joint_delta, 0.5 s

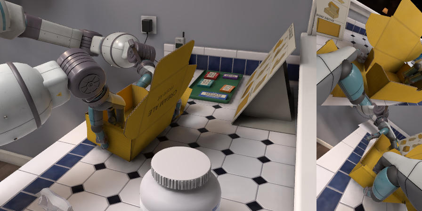R joints 100 32 -70 96 94 -70 -32, 710 36 42, 0 -2 -100, 1 100 -2, 5, tips 22 38 152, 25 69 153, 9 58 85. L joints 57 64 -32 110 90 -39 48, 715 241 53, -1 -83 -56, -100 -5 8, 119, tips 21 30 142, 30 -146 143, 6 -147 144. Torso joints 425. Base. Camera 1149 -580 474, -39 82 -41, 90 43 0

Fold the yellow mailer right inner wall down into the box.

R489499499497496509493495t500518495i502488496m500500497 L501499500499501499500500t500500500i500500500m500500500 B500500500
